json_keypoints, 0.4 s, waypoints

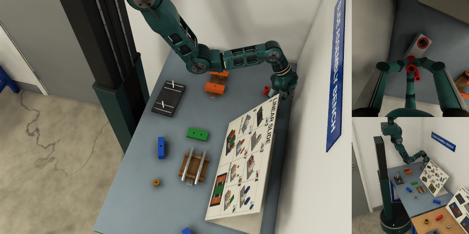R 534 152 78, 0 0 -100, -99 12 0, 12, tips 0 -13 152, 13 8 151, -13 8 152. Base. Camera 490 -681 1128, -25 48 -84, 92 38 -6
{"arm": {"points": [534.0, 151.8, 197.9, 550.3, 150.1, 78.0, 518.5, 154.0, 77.9], "thumb": [0.0, -12.8, 151.7], "index": [13.1, 7.6, 151.4], "middle": [-13.0, 7.5, 151.5]}, "base": [0.0, 0.0, 0.000]}

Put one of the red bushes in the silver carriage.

{"arm": {"points": [534.2, 151.9, 186.6, 544.7, 150.8, 66.7, 524.9, 153.3, 66.6], "thumb": [0.0, 0.6, 144.2], "index": [-6.9, 1.6, 140.4], "middle": [7.4, -0.4, 139.5]}, "base": [-0.1, 0.0, 0.000]}
